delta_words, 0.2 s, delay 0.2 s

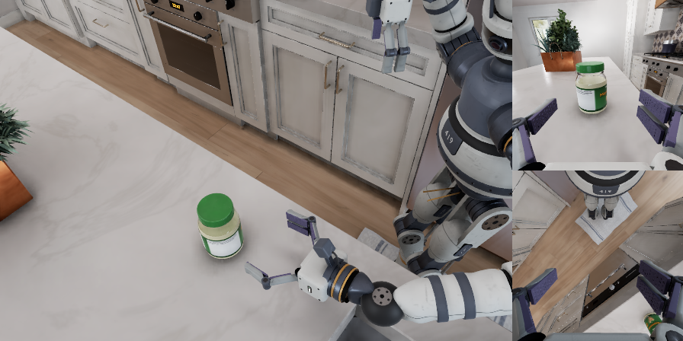R 231 535 793, 0 100 0, 8 0 -100, 120. L -37 675 421, -79 10 61, 61 4 79, 120. Camera 762, -7 75 66, 100 9 0

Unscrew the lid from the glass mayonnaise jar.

R right 0 L left 5 down 3 near 1 tipaway 2 ccw 2 tipright 1
